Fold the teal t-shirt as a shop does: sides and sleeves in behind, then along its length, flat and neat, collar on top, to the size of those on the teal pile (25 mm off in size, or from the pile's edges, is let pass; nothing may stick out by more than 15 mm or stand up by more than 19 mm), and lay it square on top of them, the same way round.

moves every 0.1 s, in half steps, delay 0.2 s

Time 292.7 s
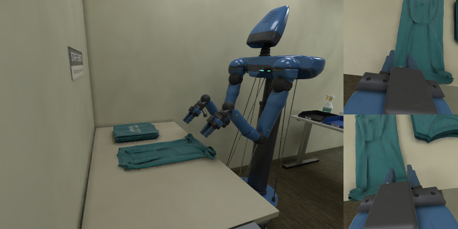C515 R529603573436573476467502594036e620613621 L552603509435573479466498594035e652613529

R459492474505498489500 L451492487501500487500
R460494476506500492500 L455496489502500490500
R466496479506500492506 L463498490502500490500
R480498487502500494500 L478498495
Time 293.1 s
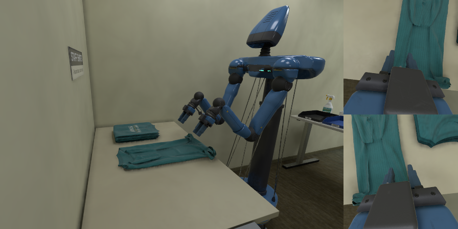C515 R520601567443580479466501594038e606607612 L540601506443580480466500594035e636607526

R495498496
hold
hold
hold
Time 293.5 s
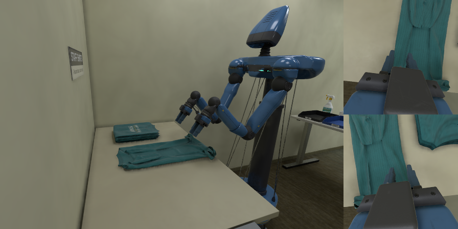C515 R516601564446582481466500594034e600604609 L536601505446582481466500594035e630603525

hold
hold
hold
R501500503
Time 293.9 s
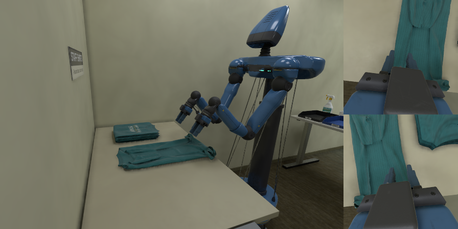C515 R516601565446582480466500594034e600604609 L537601505446582480466500594035e630604525

hold
L499500502
hold
hold
R500500500
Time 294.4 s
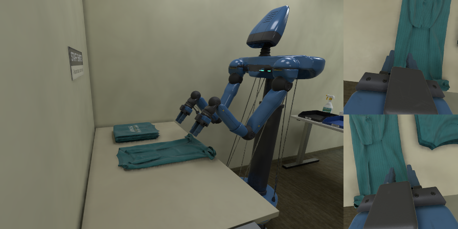C515 R516601565446582480466500594034e600604609 L537601506446582480466500594035e630604525

B501500500
B505500500
B510500500
B515500500
B520500500
